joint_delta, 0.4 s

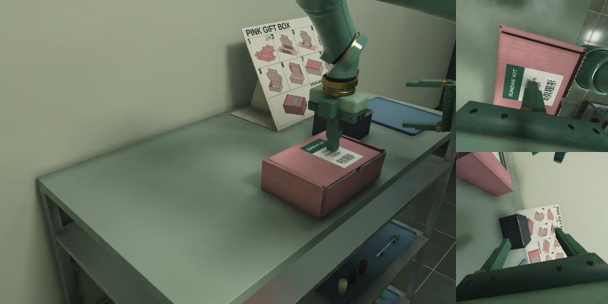R joints 65 68 -123 131 -43 -77 56, 402 -221 950, 93 34 -12, 12 0 99, 90. L joints 109 8 -129 93 -92 59 150, 449 29 909, 0 -5 -100, -100 0 0, 0. Torso joints 353. Base. Camera 42 743 1290, 64 -62 -45, -70 -72 1

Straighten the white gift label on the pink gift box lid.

L495498498498497497503500
